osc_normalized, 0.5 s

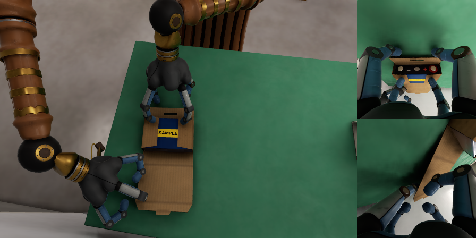R 806 -121 30, 15 69 -71, 15 69 71, 15, tips 0 0 178, 34 0 133, 0 35 132, -34 0 132. L 536 -85 40, 43 4 -90, -70 65 -31, 112, tips 0 66 179, 66 0 179, 0 -66 179, -66 0 178. Base. Camera 833 14 708, -37 -9 -93, -16 99 -3

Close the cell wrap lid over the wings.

[-0.158, -0.017, 0.389, 0.152, -0.007, 0.279, 0.85, 0.000, 0.000, 0.000, 0.000, 0.000, 0.000, 0.000, 0.000, 0.000, 0.000, 0.000, 0.000, 0.000, 0.000, 0.000, 0.000, 0.000, 0.000, 0.00, 0.000, 0.000, 0.000, 0.000, 0.000, 0.000, 0.000, 0.000, 0.000, 0.001, 0.007, 0.010, 0.000, -0.001, -0.001]
